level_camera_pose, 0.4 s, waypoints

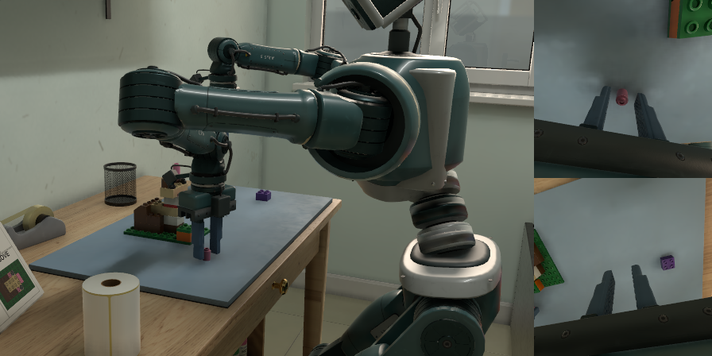R -103 261 1509, -1 100 0, 37 0 93, 25. L -101 417 1131, 0 100 0, 64 0 77, 34. Base. Camera 449, 1 23 97, 100 -4 0
R474565627499600500537500593025 L475604533500600500564500577034 B500500500

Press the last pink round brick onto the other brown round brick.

L475605533500600500564500577034
